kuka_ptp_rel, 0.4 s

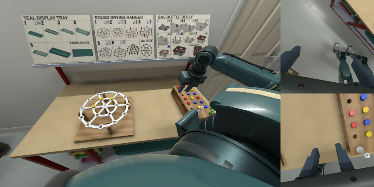R joints 107 116 -96 129 82 -93 43, 268 -490 1075, 19 -10 -98, -51 -86 -1, 35. L joints -24 116 29 103 114 -87 24, 406 398 1162, 0 0 -100, 0 -100 0, 110. Torso joints 474. Base. Head -37 42. Camera 96 -51 1409, 59 -45 -67, -61 -79 0

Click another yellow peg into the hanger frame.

R: PTP_REL {A1 -0.06, A2 14.02, A3 3.97, A4 -5.51, A5 0.19, A6 -0.92, A7 -19.87}
L: PTP_REL {A1 0.00, A2 -0.05, A3 -0.03, A4 0.06, A5 -0.05, A6 0.04, A7 0.03}
